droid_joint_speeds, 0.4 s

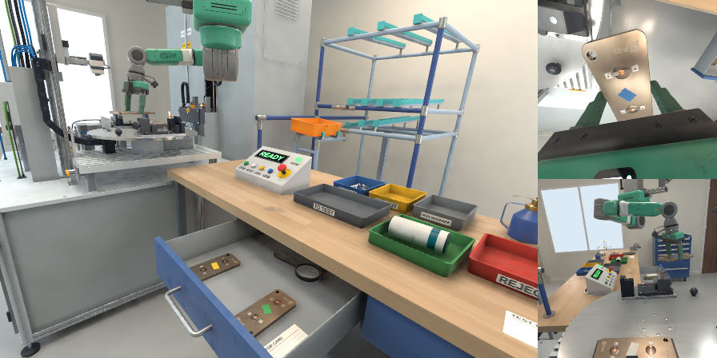R joints 100 101 -92 113 105 -76 -37, 345 -287 472, 11 13 -99, -74 67 0, 77. Torso joints 223. Camera 103 1000 528, -27 -92 -28, -96 27 5

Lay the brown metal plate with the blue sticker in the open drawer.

[-0.32, -0.07, -0.06, 0.30, -0.12, 0.07, -0.07, 0.39, 0.002]
